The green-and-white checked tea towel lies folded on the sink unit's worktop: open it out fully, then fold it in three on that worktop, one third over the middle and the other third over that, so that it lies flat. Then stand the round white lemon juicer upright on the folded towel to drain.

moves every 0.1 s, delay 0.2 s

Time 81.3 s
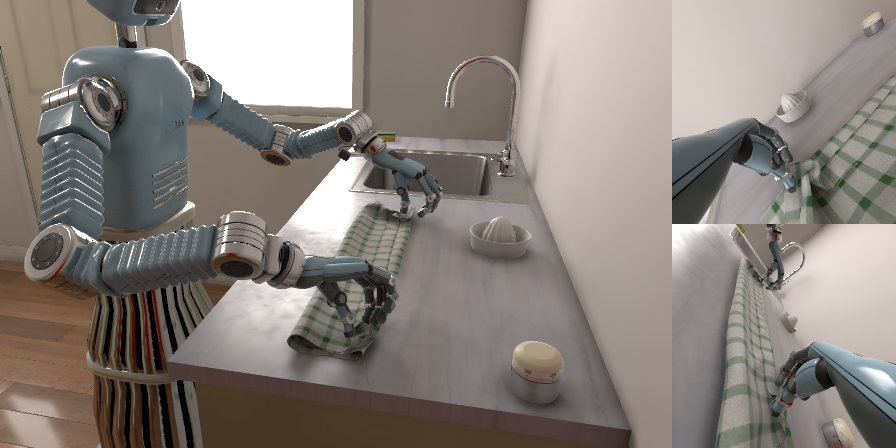C522 R508613423527595482575492566022t516570629i525609628m507609628r489609622l472612606e401587423 L546611545502600499409502542023t516430628i525392627m506391627r489391622l472388606e459588613

Rt500514496i500495500m500495500r500495500l500495500 Lt500497499i500505500m500505500r500505500l500505500
Rt500512497i500495500m500495500r500495500l500495500 Li500505500m500505500r500505500l501505500
Rt500499500i500495500m500495500r500495500l500495500 Li500505500m500505500r500505500l501505500
Rt500502500i500495500m500495500r500495500l500495500 Li500505500m500505500r500505500l500505500
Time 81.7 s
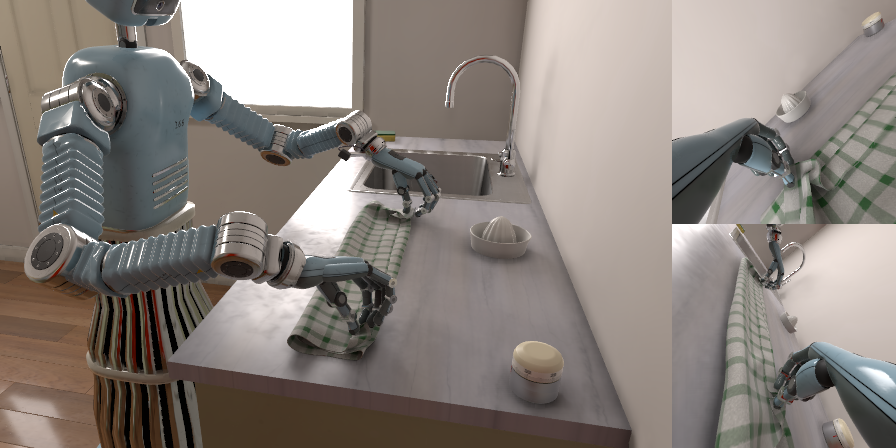C522 R508613423527595482575492566004t516582625i525603628m507603628r489603622l472606606e401587423 L546611545502600499409502542011t516425627i525398628m506397627r489397622l472394606e459588613

Ri500495500m500495500r500495500l500495500 Lt500499500i500505500m500505500r500505500l500505500
Ri500495500m500495500r500495500l500495500 Lt500495500i500505500m500505500r500505500l500505500
Ri500495500m500495500r500495500l500495500 Li500505500m500505500r500505500l500505500
Ri500494500m500494500r500495500l500495500 Lt500497500i500505500m500505500r500505500l500505500
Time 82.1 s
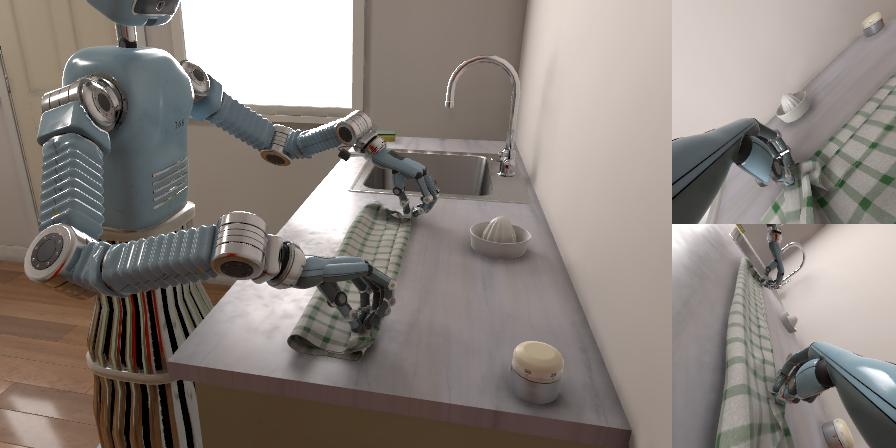C522 R508613423527595482575492566000t516583625i525597628m507597628r489597622l472600606e401587423 L546611545502600499409502542004t516424627i525404627m506404627r489403622l472400606e459588613

Rt500498501i500494500m500494500r500495500l500495500 Lt500501500i500505500m500505500r500505500l500505500
Rt500499500i499498499m500498499 Lt500494498m500504500
Rt500505498i499498498m499497498
Rt501510497i499495499m499496498 Lt500497500m500501500
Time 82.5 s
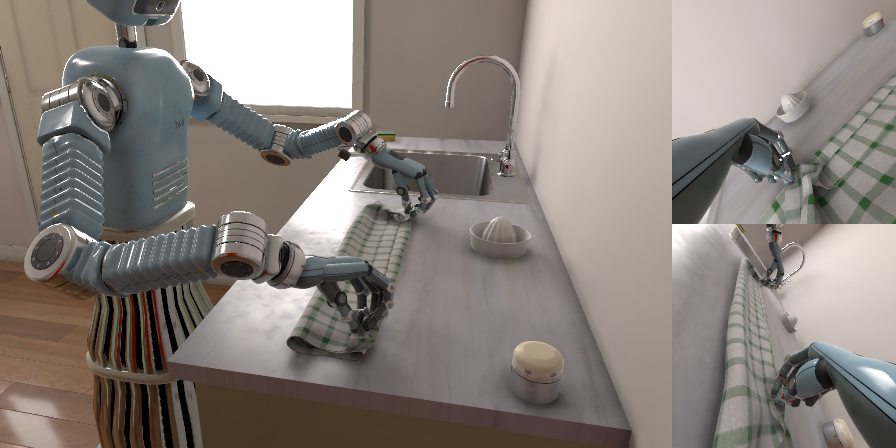C522 R508612423527595482575492566000t516579626i525591628m507594629r489591622l472594606e401587423 L546611545502600499409502542000t516422627i525409628m507409627r489409622l472406606e459588613

Rt501511496i499493499m499494498 Lt500496499i499503499
Rm500493498 Lt501493498i499505498m500502499
Lt501491497i498506498m500503499
Ri498495498 Lt501491497
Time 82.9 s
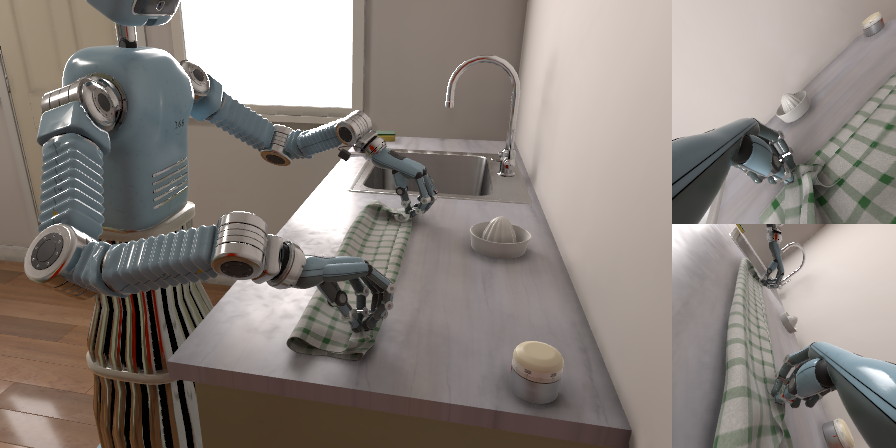C522 R508613423527595482575492566000t516583625i525590628m506593628r489591622l472593606e401587423 L546611545502600499409502542000t516421626i525409628m507409628r489410622l472407606e459588613

Lt501491497m499504499
R500500500
Lt501491497
hold
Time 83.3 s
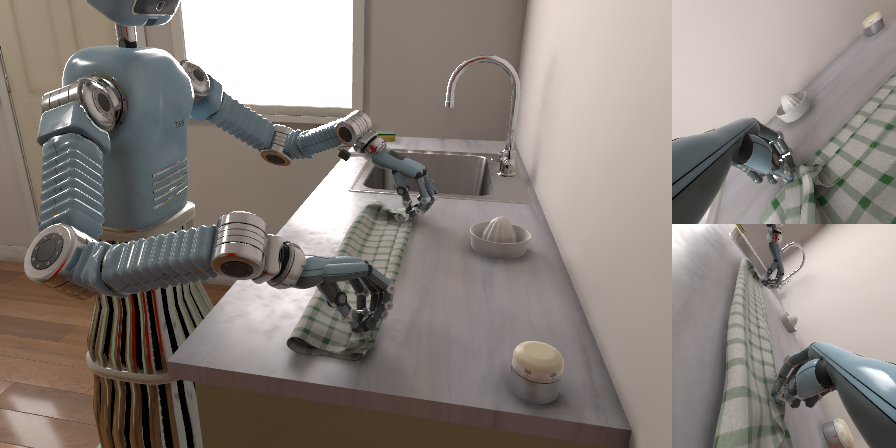C522 R508613423527595482575492566000t516583625i525590627m507593628r489591622l472593606e401587423 L546611545502600499409502542000t516420626i525409628m506409628r489410622l472407606e459588613

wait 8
R500497500 L499498501
R500494500 L499495504
R499491499 L498492506
R499488499 L497490508
